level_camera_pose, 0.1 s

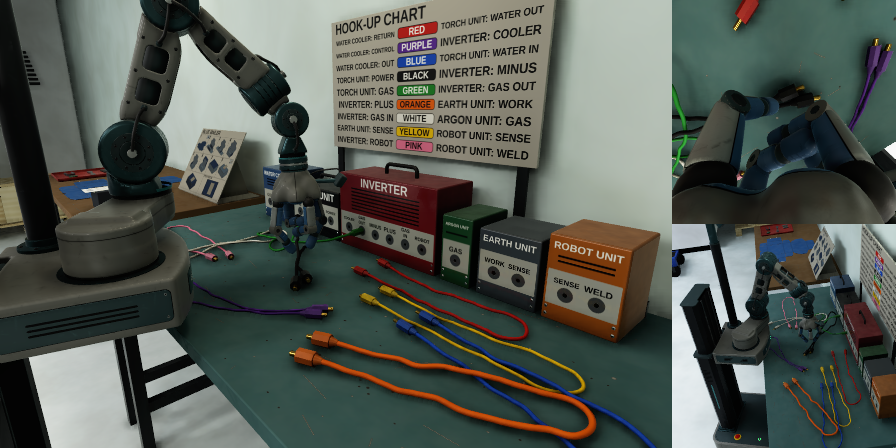R -84 304 892, 4 100 -5, -81 1 -59, 26, tips 0 -22 157, -13 0 126, 0 22 157, 24 0 96. Base. Camera 391, -1 28 96, 100 2 0
R479576473504600495419501441026t500500500i500500500m500500500r500500500 B500500500

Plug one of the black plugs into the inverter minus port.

R482581471504600495420500441025i499500499r500500502
